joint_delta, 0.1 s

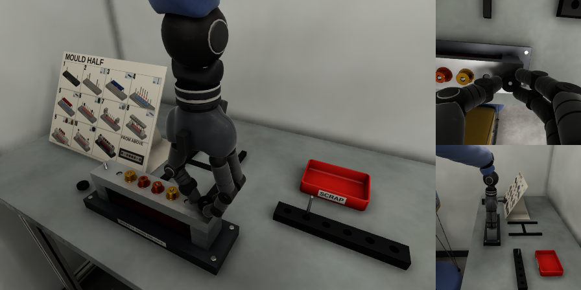R joints 132 45 -127 131 -68 18 -101, 580 -248 127, 0 0 -100, 1 -100 0, 16, tips 0 -20 176, 15 19 177, -15 18 178. Torso joints 606. Base. Camera 319 -420 435, 74 40 -54, 47 -88 -1

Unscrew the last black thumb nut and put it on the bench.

R506498490500508502249485t500513495i500489497m500490497 B500500500
